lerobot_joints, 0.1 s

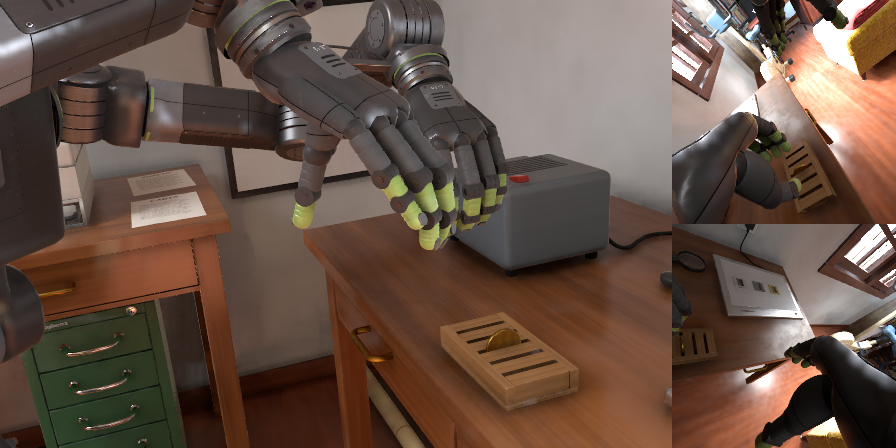R joints 109 12 -79 82 -118 90 -112, 594 20 221, 0 0 -100, 100 0 0, 96, tips 15 -12 123, 21 106 124, 4 106 125, -13 107 122, -28 104 102. L joints 77 46 -45 93 81 -76 -10, 587 210 162, 6 -8 -100, -69 72 -10, 36, tips 15 -21 125, 21 -72 125, 4 -73 125, -12 -73 122, -28 -75 109. Torso joints 180. Camera 812 -413 378, -47 83 -31, 88 47 -10
{"right_j1.pos": 108.6, "right_j2.pos": 11.5, "right_j3.pos": -79.3, "right_j4.pos": 82.0, "right_j5.pos": -117.8, "right_j6.pos": 90.4, "right_j7.pos": -112.4, "right_grip.pos": 100, "right_thumb_x.pos": 14.9, "right_thumb_y.pos": -11.9, "right_thumb_z.pos": 123.1, "right_index_x.pos": 21.1, "right_index_y.pos": 105.6, "right_index_z.pos": 124.2, "right_middle_x.pos": 3.9, "right_middle_y.pos": 106.2, "right_middle_z.pos": 125.3, "right_ring_x.pos": -12.6, "right_ring_y.pos": 106.7, "right_ring_z.pos": 121.6, "right_little_x.pos": -28.2, "right_little_y.pos": 104.3, "right_little_z.pos": 102.2, "left_j1.pos": 76.6, "left_j2.pos": 46.5, "left_j3.pos": -44.7, "left_j4.pos": 92.6, "left_j5.pos": 81.3, "left_j6.pos": -75.7, "left_j7.pos": -9.7, "left_grip.pos": 38, "left_thumb_x.pos": 14.6, "left_thumb_y.pos": -21.0, "left_thumb_z.pos": 124.6, "left_index_x.pos": 21.3, "left_index_y.pos": -72.4, "left_index_z.pos": 125.4, "left_middle_x.pos": 4.5, "left_middle_y.pos": -72.6, "left_middle_z.pos": 125.4, "left_ring_x.pos": -12.5, "left_ring_y.pos": -73.2, "left_ring_z.pos": 121.7, "left_little_x.pos": -28.0, "left_little_y.pos": -75.2, "left_little_z.pos": 109.4, "t1.pos": 179.7}

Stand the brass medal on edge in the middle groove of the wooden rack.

{"done": true}
